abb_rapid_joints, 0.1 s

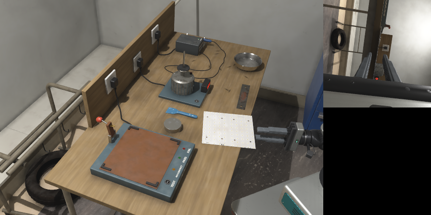R joints 42 91 -3 84 -103 -94 95, 456 -67 1, 49 87 0, 0 0 100, 35. Torso joints 205. Camera -278 692 966, 70 -29 -65, -38 -93 1
MoveAbsJ [42.4,90.8,-3.1,83.7,-102.8,-94.3,94.7], vmax, fine, tool0;
g_MoveTo 34.9;
Set_torso [205.5];

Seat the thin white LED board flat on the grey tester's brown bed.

MoveAbsJ [39.9,94.0,-4.6,69.6,-108.7,-99.8,104.0], vmax, fine, tool0;
